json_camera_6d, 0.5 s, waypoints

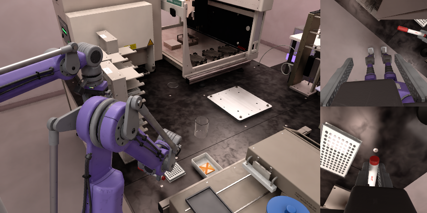R 1 283 1017, -12 69 72, -56 55 -62, 16. L -221 30 930, 3 82 57, 96 13 -24, 80. Camera 875, -3 -82 -57
{"right": {"position": [0.001, 0.283, 1.017], "rotation": [0.817, 0.478, -0.322, -0.563, 0.546, -0.621], "gripper": 0.016}, "left": {"position": [-0.221, 0.030, 0.930], "rotation": [0.266, -0.555, 0.789, 0.963, 0.126, -0.236], "gripper": 0.080}}

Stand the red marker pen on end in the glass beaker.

{"right": {"position": [0.068, 0.175, 1.068], "rotation": [0.936, -0.059, -0.348, -0.180, 0.767, -0.616], "gripper": 0.000}, "left": {"position": [-0.221, 0.030, 0.929], "rotation": [0.266, -0.555, 0.788, 0.963, 0.126, -0.237], "gripper": 0.080}}
